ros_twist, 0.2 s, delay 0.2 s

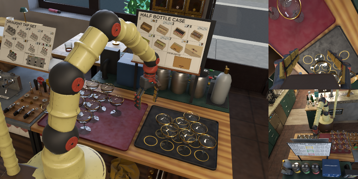R 549 -247 166, -1 -1 -100, 74 -67 0, 110. Camera -522 -349 944, 83 14 -54, 21 -98 7

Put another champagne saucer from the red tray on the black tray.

twist: {linear: {x: 0.075, y: 0.236, z: -0.020}, angular: {x: -0.01, y: -0.01, z: 0.18}}
gripper: {position: 0.110}
